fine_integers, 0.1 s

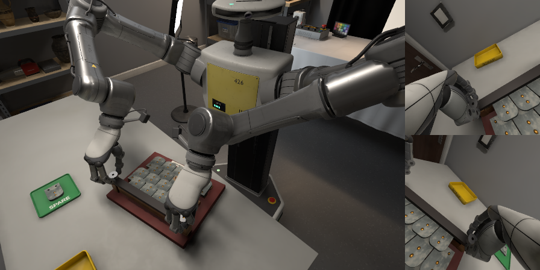R 602 -81 82, -1 -1 -100, 99 17 -1, 18, tips 16 33 134, 25 67 135, 6 68 135, -11 47 60. L 576 171 83, 0 0 -100, -98 -18 0, 17, tips 16 -34 134, 26 -68 135, 7 -68 135, -11 -46 60. Base. Camera 772 408 589, -58 -50 -64, -63 78 -4
60216,-8147,8243,20194,24013,-206,1778,1578,3339,13356,2550,6683,13471,636,6790,13460,-1088,4703,5991,57602,17056,8327,-24084,20169,35,1739,1587,-3416,13404,2568,-6775,13522,720,-6776,13475,-1070,-4637,5991,0,0,0

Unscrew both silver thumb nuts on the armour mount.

60247,-8323,8255,16570,26713,-45,321,1382,4365,13059,2455,6227,13335,610,6145,13275,-1086,4642,6029,57623,17011,8335,-26650,16617,183,225,1496,-4461,13084,2465,-6124,13336,720,-6362,13320,-1066,-4555,6046,-3,12,-2
